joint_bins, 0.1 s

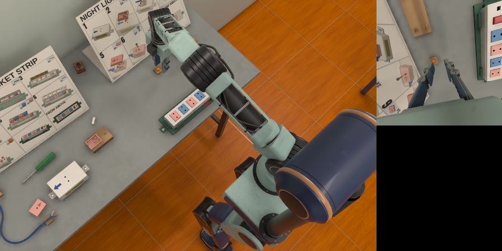R joints -15 55 -31 80 32 54 66, 613 -43 79, -1 0 -100, -100 1 1, 32. Torso joints 386. Base. Camera 26 489 1467, 23 -29 -93, -69 -72 6

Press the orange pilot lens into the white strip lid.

129 132 129 125 129 127 128 60 128 128 128 128
